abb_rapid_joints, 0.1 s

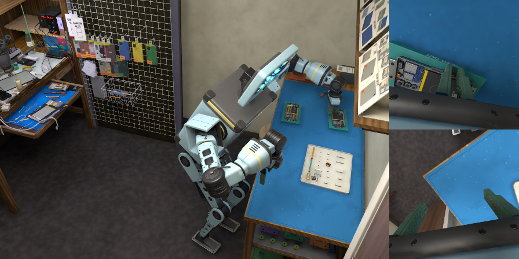R joints 130 51 -77 124 -71 104 -104, 389 -212 1057, 0 0 -100, 0 100 0, 110. L joints 75 98 -57 95 94 -81 34, 365 622 895, 0 0 -100, -57 82 1, 11. Torso joints 395. Base. Camera 850 -1358 2329, -47 60 -65, 79 61 0
T_ROB_R: MoveAbsJ [129.9,51.2,-77.1,124.2,-70.7,103.8,-103.8], vmax, fine, tool0;
T_ROB_R: g_MoveTo 110.0;
T_ROB_L: MoveAbsJ [75.0,97.6,-56.7,95.1,94.2,-80.8,33.6], vmax, fine, tool0;
T_ROB_L: g_MoveTo 11.4;
Set_torso [395.2];
Set_base [0.0,0.0,0.0];

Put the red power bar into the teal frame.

T_ROB_L: MoveAbsJ [75.2,96.9,-55.8,93.9,94.4,-81.6,27.1], vmax, fine, tool0;
T_ROB_L: g_MoveTo 9.2;
Set_base [-0.1,0.0,0.0];
